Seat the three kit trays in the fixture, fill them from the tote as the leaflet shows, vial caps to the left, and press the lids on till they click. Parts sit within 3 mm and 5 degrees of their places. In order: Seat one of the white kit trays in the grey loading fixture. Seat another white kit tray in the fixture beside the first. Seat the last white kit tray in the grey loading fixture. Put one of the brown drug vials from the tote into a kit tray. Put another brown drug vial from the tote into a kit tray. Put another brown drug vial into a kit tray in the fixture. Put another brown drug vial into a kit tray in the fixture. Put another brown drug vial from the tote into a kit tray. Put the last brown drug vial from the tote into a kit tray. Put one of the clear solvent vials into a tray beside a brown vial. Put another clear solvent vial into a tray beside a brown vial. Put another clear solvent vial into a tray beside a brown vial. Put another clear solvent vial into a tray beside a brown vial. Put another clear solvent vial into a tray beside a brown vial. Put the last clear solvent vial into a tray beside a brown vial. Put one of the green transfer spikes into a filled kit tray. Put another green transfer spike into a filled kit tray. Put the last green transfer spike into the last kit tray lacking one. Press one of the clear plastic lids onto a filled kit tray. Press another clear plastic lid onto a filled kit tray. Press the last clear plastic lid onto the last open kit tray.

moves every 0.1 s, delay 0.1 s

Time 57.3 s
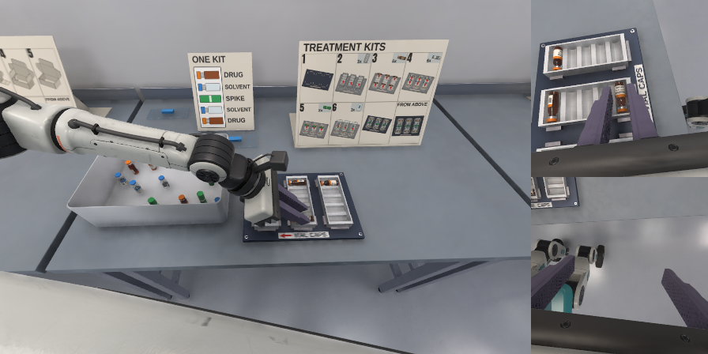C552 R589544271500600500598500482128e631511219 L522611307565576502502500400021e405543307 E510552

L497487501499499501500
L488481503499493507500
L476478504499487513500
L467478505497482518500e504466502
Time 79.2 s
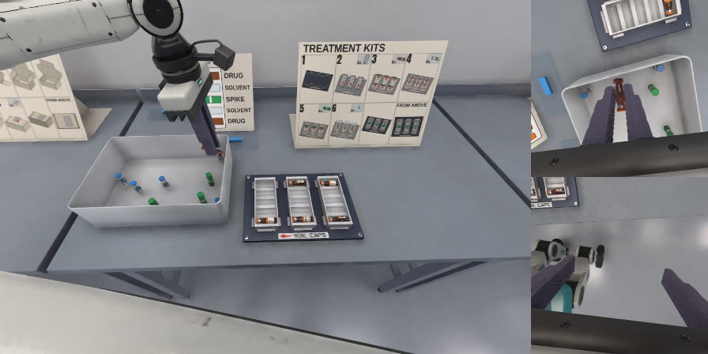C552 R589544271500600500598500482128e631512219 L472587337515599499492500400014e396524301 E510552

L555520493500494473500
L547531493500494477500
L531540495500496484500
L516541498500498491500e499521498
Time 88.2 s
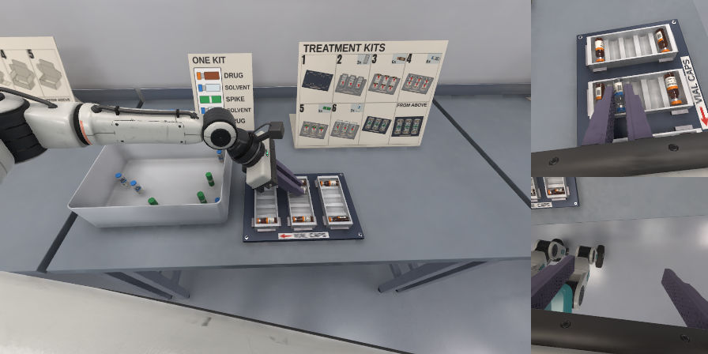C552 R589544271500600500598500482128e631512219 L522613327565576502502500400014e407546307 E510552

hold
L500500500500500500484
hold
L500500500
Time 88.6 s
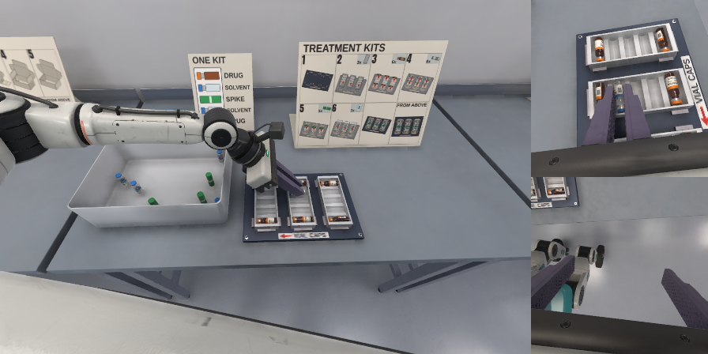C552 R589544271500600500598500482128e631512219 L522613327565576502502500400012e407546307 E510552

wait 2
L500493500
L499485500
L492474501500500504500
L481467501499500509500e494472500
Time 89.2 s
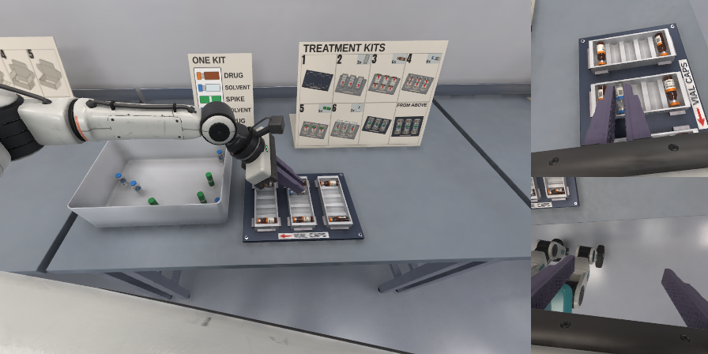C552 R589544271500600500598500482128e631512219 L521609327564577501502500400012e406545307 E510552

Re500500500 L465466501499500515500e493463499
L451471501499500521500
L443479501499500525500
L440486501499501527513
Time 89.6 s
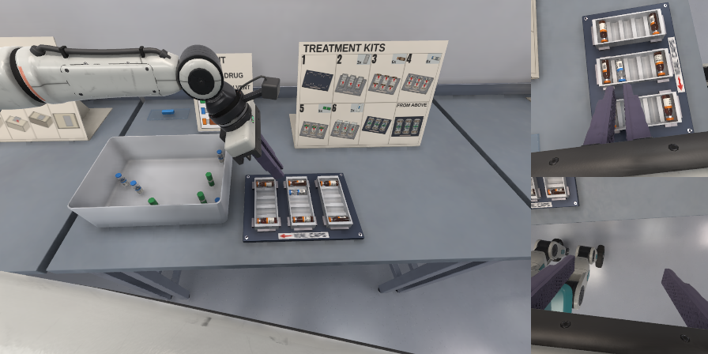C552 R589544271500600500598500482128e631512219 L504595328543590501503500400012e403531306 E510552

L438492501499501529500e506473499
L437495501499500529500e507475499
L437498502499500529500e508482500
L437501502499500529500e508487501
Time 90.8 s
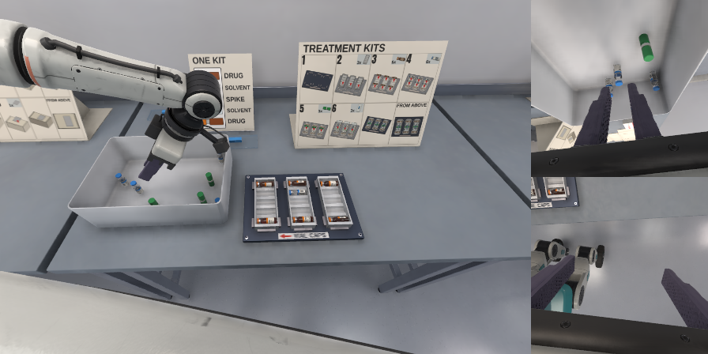C552 R589544271500600500598500482128e631512219 L427598330432574499502499400025e408518307 E510552

L472517501500501513500
L486513500500500507500
L495507500
hold
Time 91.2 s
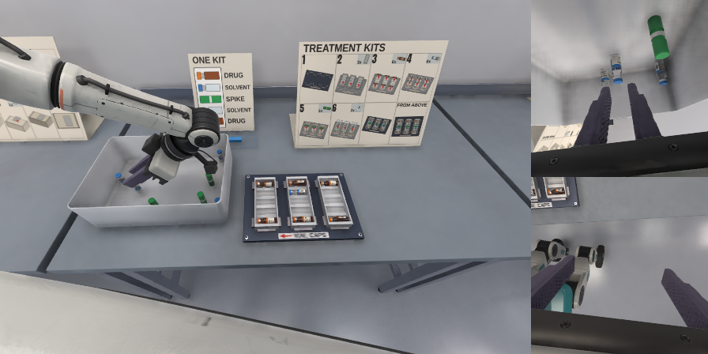C552 R589544271500600500598500482128e631512219 L413605330418557498502500400025e410524309 E510552

hold
L500505500
L500511500
L500518501
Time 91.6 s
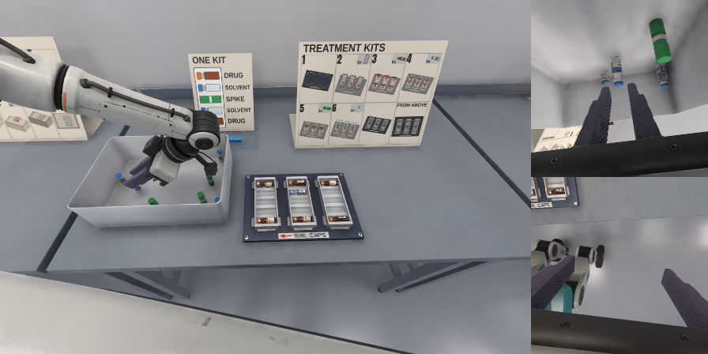C552 R589544271500600500598500482128e631512219 L413606330418557498502500400025e411525309 E510552

L500522501
L500519500
L501513500500501500484
L501506500
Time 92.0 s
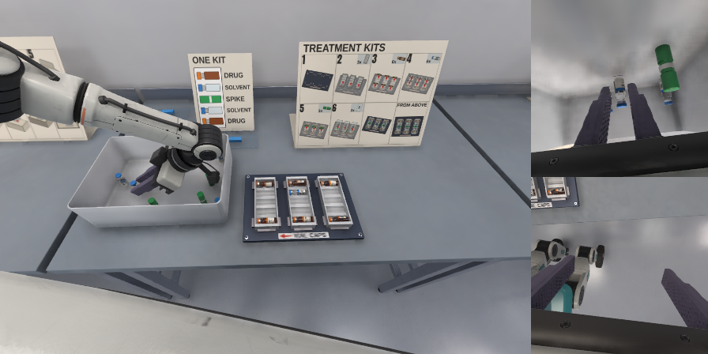C552 R589544271500600500598500482128e631512219 L413615330418557498502500400025e413530310 E510552

L500502499
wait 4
L500500500500500500490
hold
hold
hold
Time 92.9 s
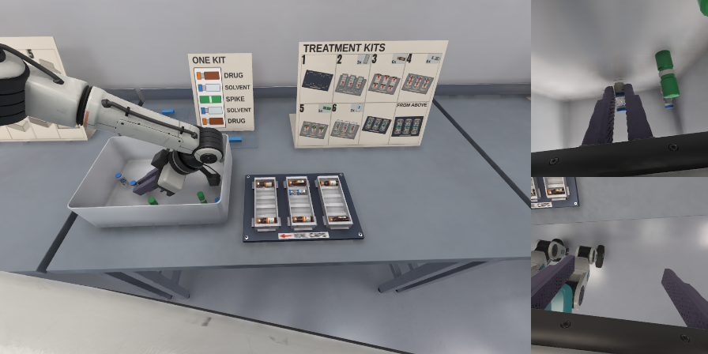C552 R589544271500600500598500482128e631512219 L413616330418557499501500400014e413531310 E510552

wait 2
L501495500
L502488500500500499500
L508478498500500495500
L517470496500500491500e489476493
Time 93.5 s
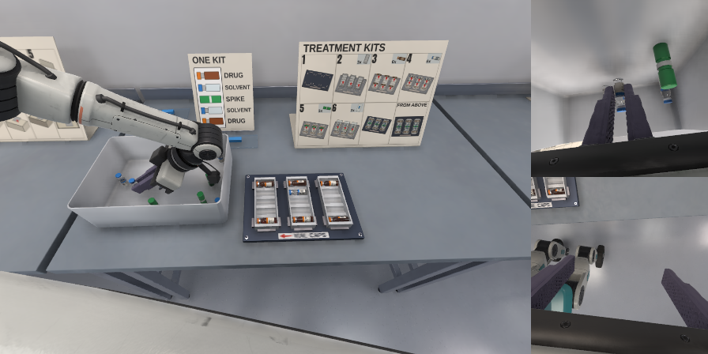C552 R589544271500600500598500482128e631512219 L414612330419559499501500400014e412529310 E510552

L529466494500499486500e488472491
L540466492500499481500
L547470491500499477500
L551475490500499475500
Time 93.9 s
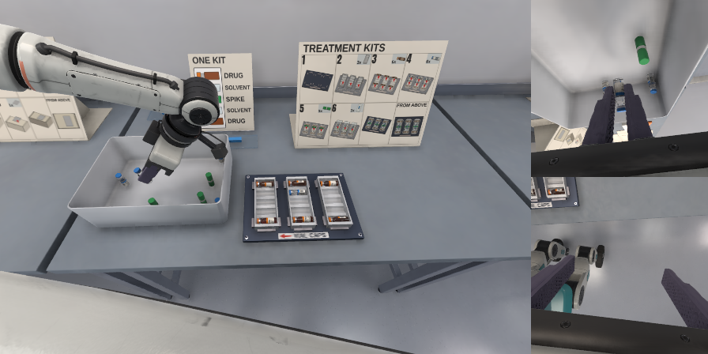C552 R589544271500600500598500482128e631512219 L429597327436577500501500400014e406519306 E510552

L554481490500499473500
L555484489500500472500e488493491
L556488489500500472500e488497492
L557492489500499472500e486504493
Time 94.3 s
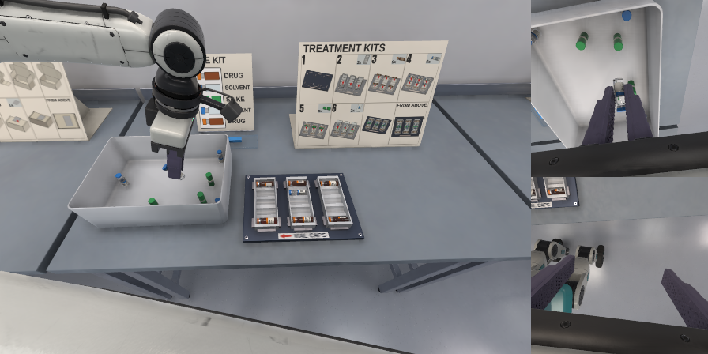C552 R589544271500600500598500482128e631512219 L449590323466594500502500400014e401514302 E510552

L557497489500499471500e486510494
L557501489500500471500e486514495
L557508489500500471500e487518496
L556515490501499471500
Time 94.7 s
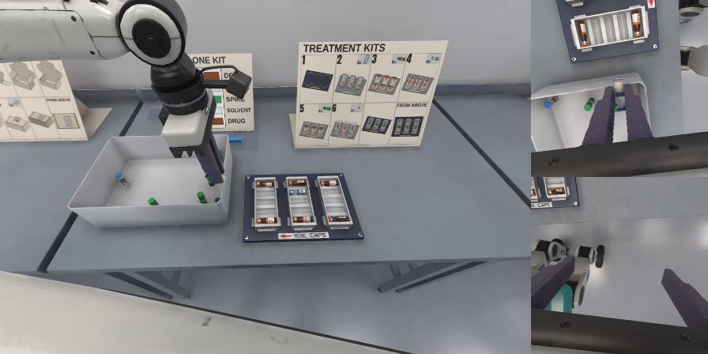C552 R589544271500600500598500482128e631512219 L477588317513599500502500400014e396517300 E510552

L551525491501499474500
L543534492500500478500
L530538494500500484500
L516537496500500490500
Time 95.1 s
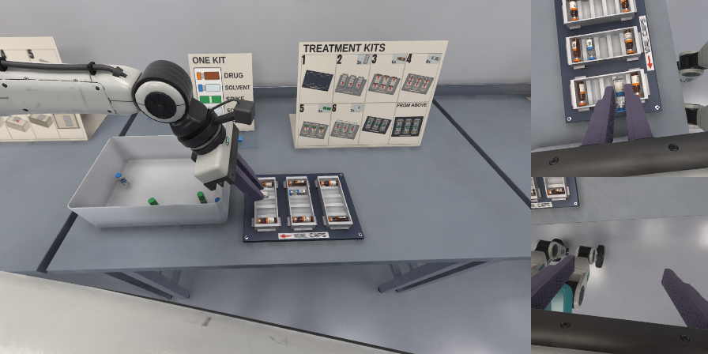C552 R589544271500600500598500482128e631512219 L497599313546589501502500400014e393529300 E510552

L507529498
L502520500
L500509500
hold
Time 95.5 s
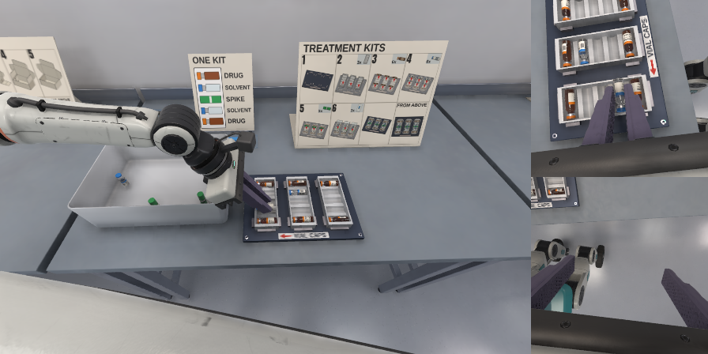C552 R589544271500600500598500482128e631512219 L500610313551586501502500400014e393537300 E510552

hold
L500505500500500499500e500498500
L500509501e500501500
L500508501
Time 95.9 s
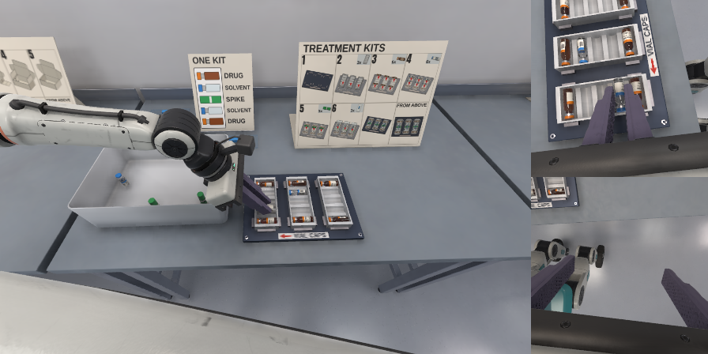C552 R589544271500600500598500482128e631512219 L500612313552586501502500400014e393537300 E510552

L500506500500499500515
L500503500500499500503
hold
hold
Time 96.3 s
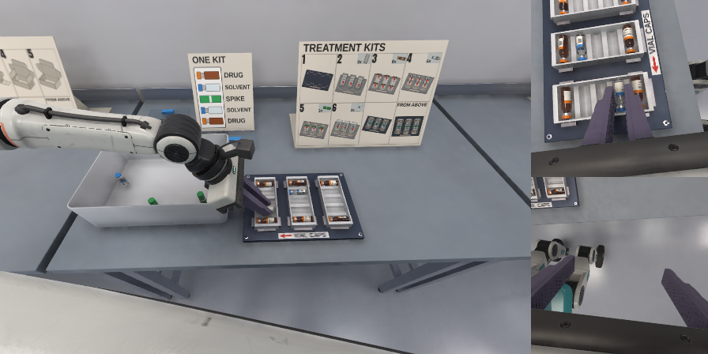C552 R589544271500600500598500482128e631512219 L500613313552585501503500400014e393538300 E510552

L500500500500500500490
hold
hold
hold
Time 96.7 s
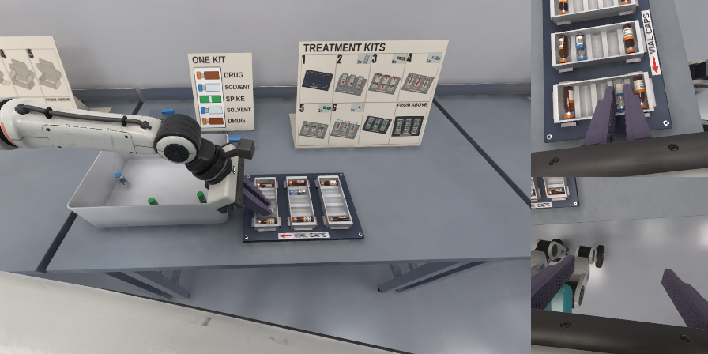C552 R589544271500600500598500482128e631512219 L500613313552585501503500400013e393538300 E510552

hold
hold
L500494500
L499485500
L494473500500498502500
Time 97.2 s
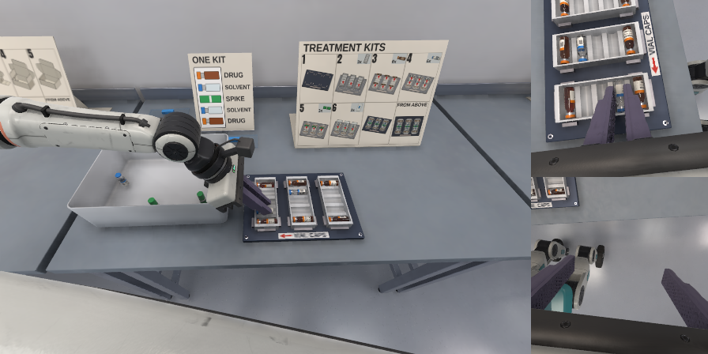C552 R589544271500600500598500482128e631512219 L500611313552585501503500400013e393537300 E510552

L486464500500495505500
L471463499499490511500
L456466499497485516512e490470489
L446473499496482519500e491472488
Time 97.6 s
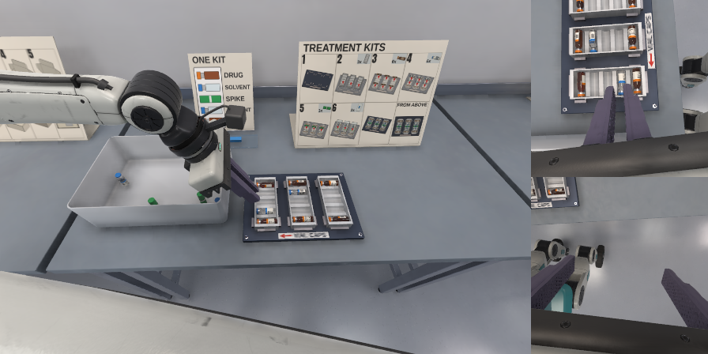C552 R589544271500600500598500482128e631512219 L491597313541591506515500401013e389530297 E510552

L442479499494480521500e493478490
L440485499492479521500e495484491
L439488499490479521500e495487492
L437492499488478521500
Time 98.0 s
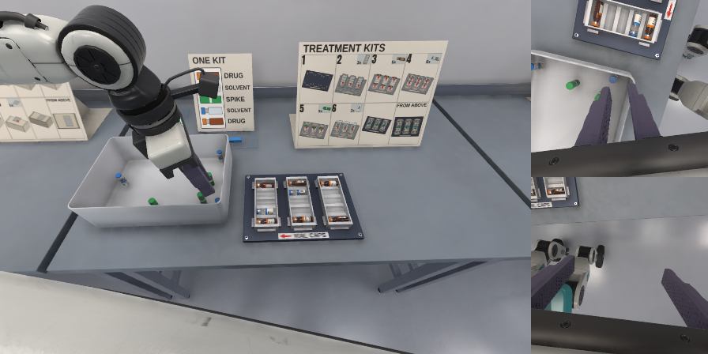C552 R589544271500600500598500482128e631512219 L465588313511599505544500410025e385520292 E510552

L437495499487478520500
L437498499485478519500
L437501499484478518500
L438506499483479516500e495506496
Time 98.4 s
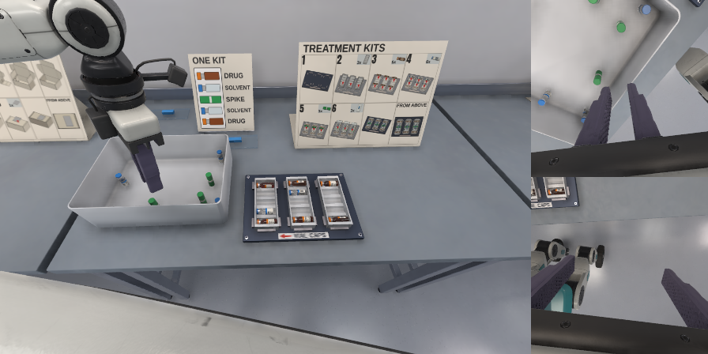C552 R589544271500600500598500482128e631512219 L438586312485597484571499429025e382519288 E510552

L438511498482479514500e496507497
L441518499482479513500e497510499
L446525499483481511500e500513503
L457531499486486508500
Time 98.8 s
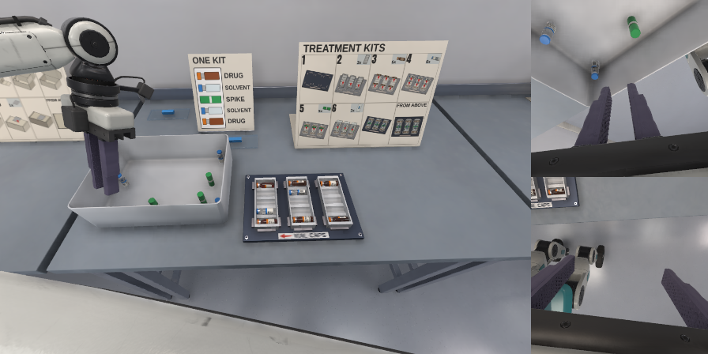C552 R589544271500600500598500482128e631512219 L412592312477585452590499456025e380523287 E510552

L470533499490491505500
L483528500495495503500
L493519500
L498510500
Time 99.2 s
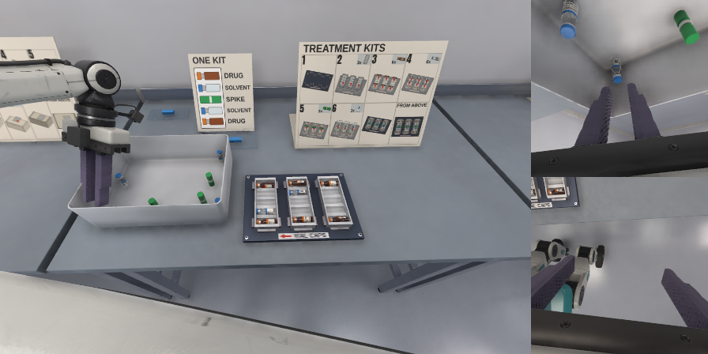C552 R589544271500600500598500482128e631512219 L401604311480576439595499468025e381529289 E510552

L500503500
hold
hold
L500505500
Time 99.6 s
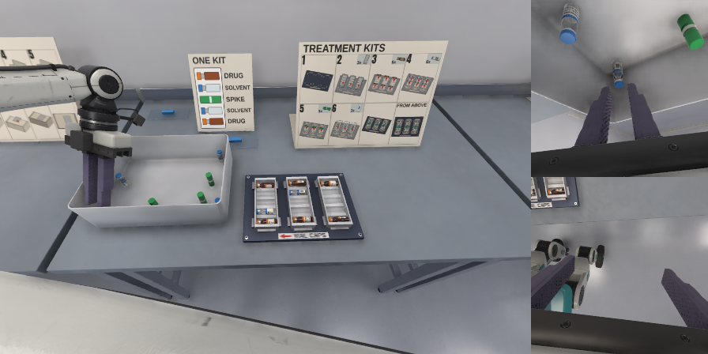C552 R589544271500600500598500482128e631512219 L401605311479577439594500467025e382530290 E510552

L500511500
L499517501
L499521501
L500519500
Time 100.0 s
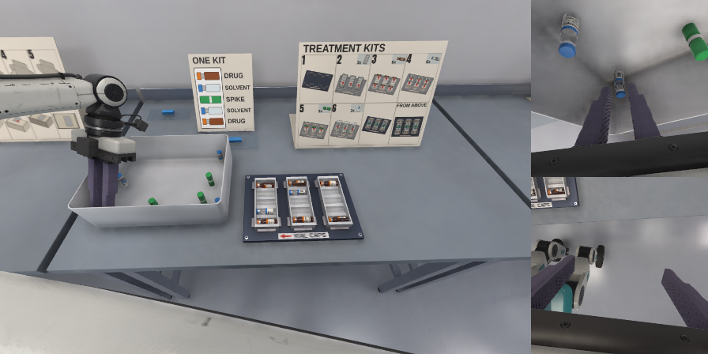C552 R589544271500600500598500482128e631512219 L401611312479577439594500467025e382531290 E510552

L500513500500500500484
L501506500
hold
hold
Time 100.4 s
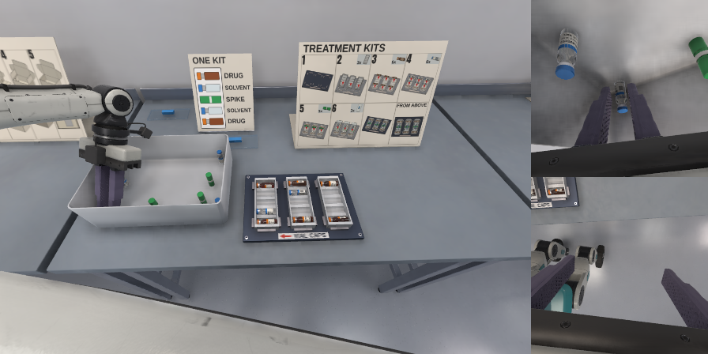C552 R589544271500600500598500482128e631512219 L401616312479576439594500467025e383534292 E510552

hold
hold
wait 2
L500494500
L500486500
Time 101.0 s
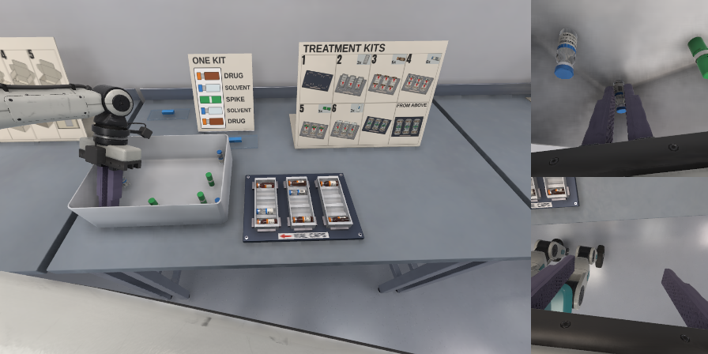C552 R589544271500600500598500482128e631512219 L401615312479577439594500467015e383534292 E510552

L500474500e497487496
L501463500
L506453500501502500500
L513448500504504499500e496482493
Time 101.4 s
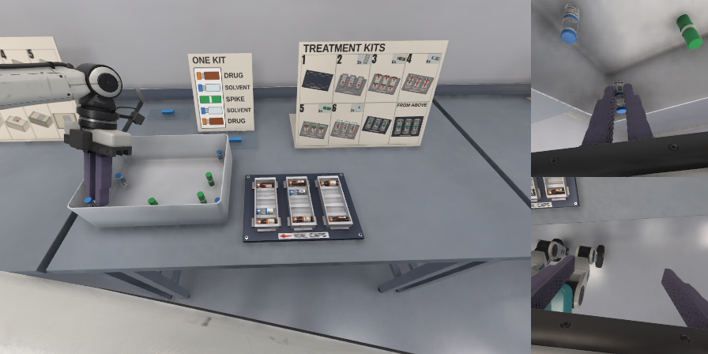C552 R589544271500600500598500482128e631512219 L402602312479577440594500467015e382529290 E510552

L526453500508507497500e498477493
L538461500511510495500e502475496
L548473501513514493500e506477500
L555483501515515491500e508482503
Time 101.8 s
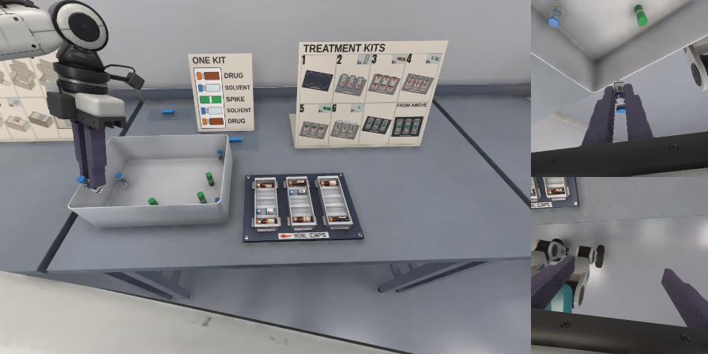C552 R589544271500600500598500482128e631512219 L412584312477585452590501457015e380519286 E510552

L558492501515516489500e508489505
L559498502515517487500e509491506
L559503502515517486500e509492506
L560506502514517485500e508498508
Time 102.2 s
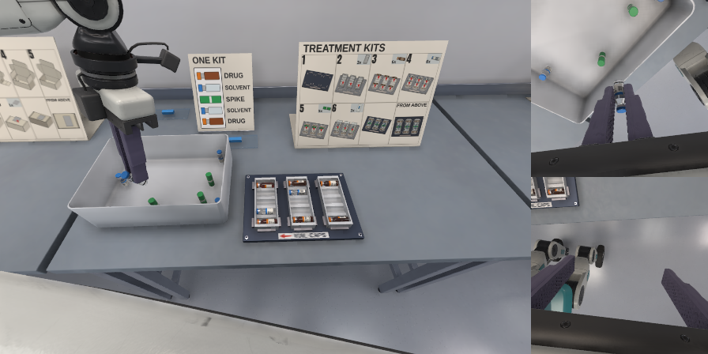C552 R589544271500600500598500482128e631512219 L440580312483597482575501433015e384513288 E510552

L560510501513517484500e508505510
L559513502512516483500e508506510
L559514502511516482500
L559515502510517481500
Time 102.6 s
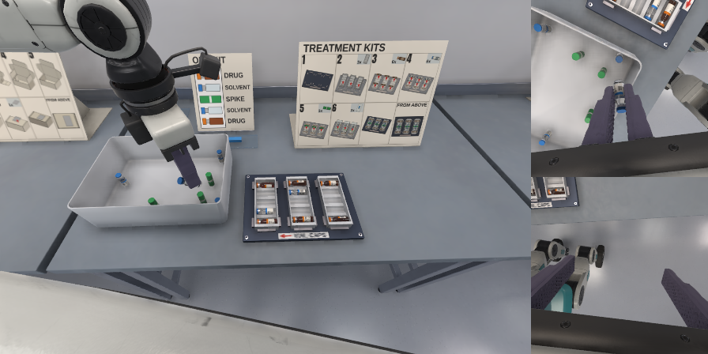C552 R589544271500600500598500482128e631512219 L462583313501600501558501419015e389513293 E510552

L558518502509517481500
L558519502508516481500
L557521502507516481500e511520513
L557522501506516481500e511522513
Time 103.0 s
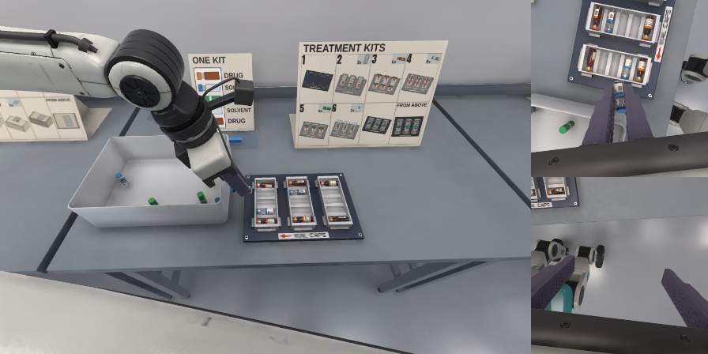C552 R589544271500600500598500482128e631512219 L491592313532594511534500406015e394519299 E510552

L555524502505516480500e512529512
L553526502504515481500
L546526502502513483500
L536524501501510487500
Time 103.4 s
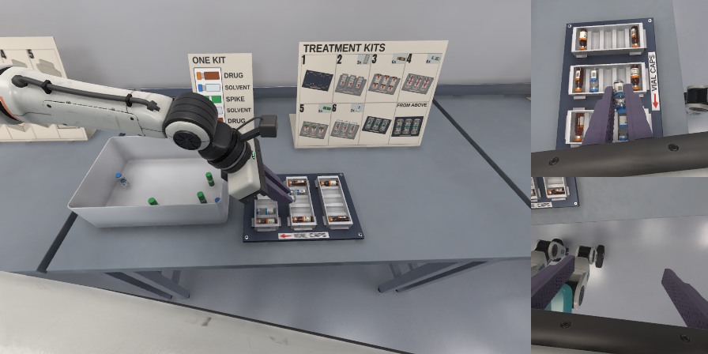C552 R589544271500600500598500482128e631512219 L514602313558581506511499401015e400530305 E510552

L522520502501506492500
L510515501501503496500
L503509500501501498500
hold
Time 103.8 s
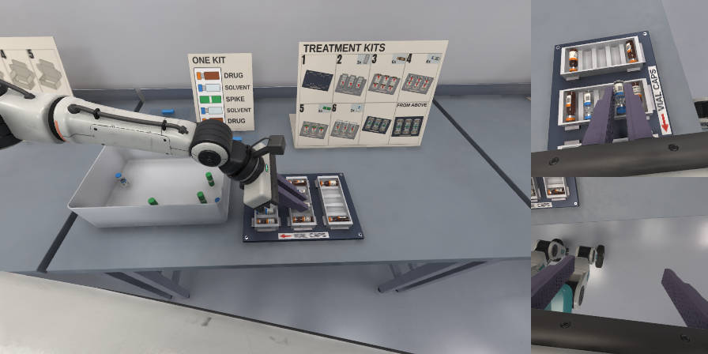C552 R589544271500600500598500482128e631512219 L522609313567575501502500400015e405539307 E510552

hold
L500500501
L500501501
L500504501500500499500
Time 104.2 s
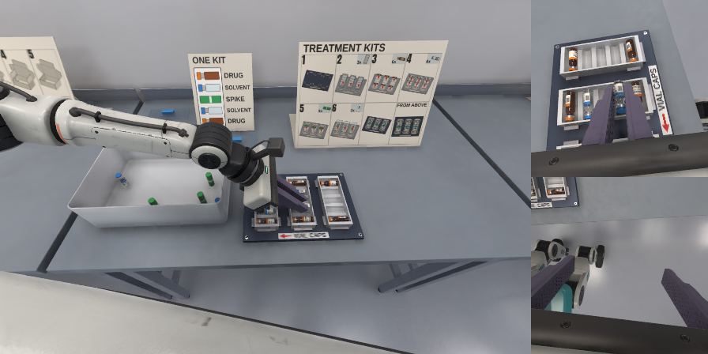C552 R589544271500600500598500482128e631512219 L522610314567574502502500400015e405540307 E510552

L500507500
L500507500500500499500
L500505500500500499515
L500503501500500500503
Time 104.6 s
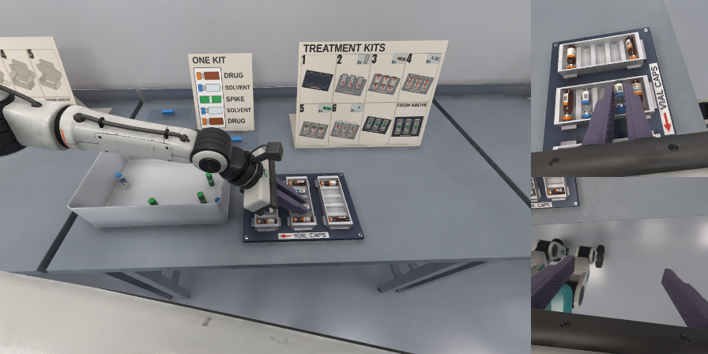C552 R589544271500600500598500482128e631512219 L522612314568574502502500400015e405542306 E510552

hold
hold
hold
L500500499500500500495
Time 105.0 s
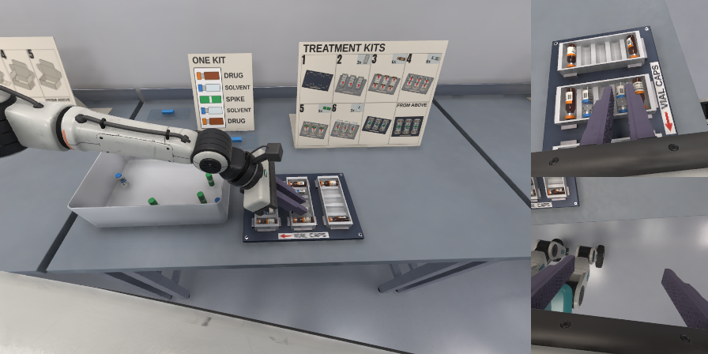C552 R589544271500600500598500482128e631512219 L522613314568574502502500400018e405542307 E510552

hold
hold
hold
hold
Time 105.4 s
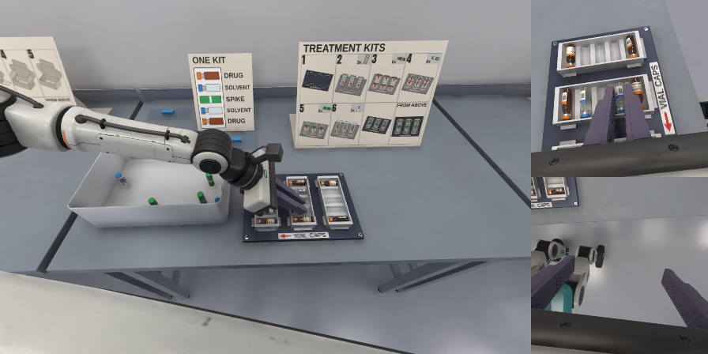C552 R589544271500600500598500482128e631512219 L522613314568574502502500400013e405542307 E510552

L500493500
L498485501e498487500
L491474502500500504500e494478499
Re500500500 L481467504500501508500e492473497
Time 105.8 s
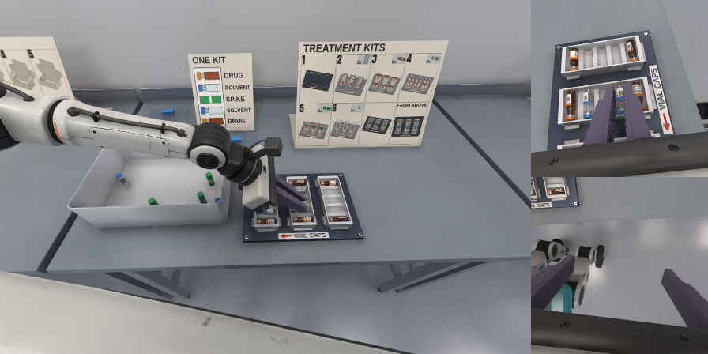C552 R589544271500600500598500482128e631512219 L521609314567574502502500400013e404540306 E510552

L465468506499502514500e488467493
L451473509499502520500
L443479510500502523500
L440485511500503525512
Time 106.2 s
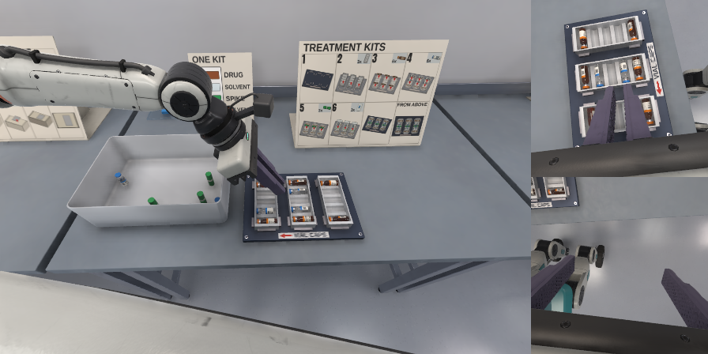C552 R589544271500600500598500482128e631512219 L504595317548588501500501400013e399526304 E510552

L438491511500503526500e499477495
L438495511500503526500e503479497
L438498511500502526500e503485498
L438500512501502526500e503487498
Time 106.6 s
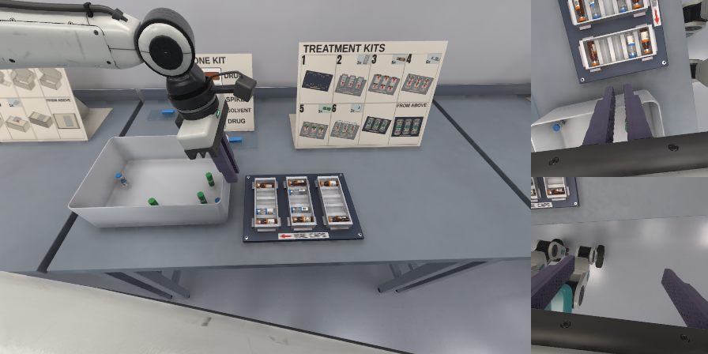C552 R589544271500600500598500482128e631512219 L478592322513599500496500400024e397517301 E510552

L437501512501503526500e505488499
L437502512501503527500
L437504512502503527500
L438506512503503526500
